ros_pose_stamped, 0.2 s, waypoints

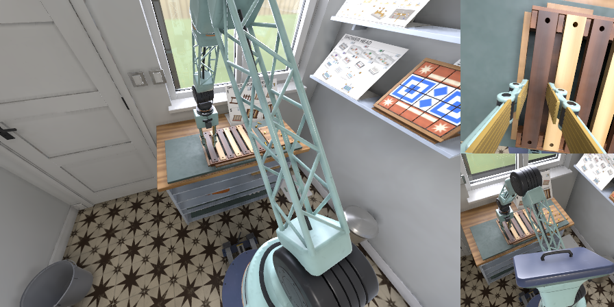R 773 86 66, 0 0 -100, 0 -100 0, 39. Camera 55 185 749, 64 -21 -74, -32 -95 0
pose: {position: {x: 0.7726, y: 0.0857, z: 0.0658}, orientation: {x: -1.000, y: -0.002, z: -0.001, w: 0.001}}
gripper: {position: 0.0394}

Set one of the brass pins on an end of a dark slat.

pose: {position: {x: 0.7729, y: 0.0846, z: 0.0721}, orientation: {x: -1.000, y: -0.002, z: 0.000, w: 0.001}}
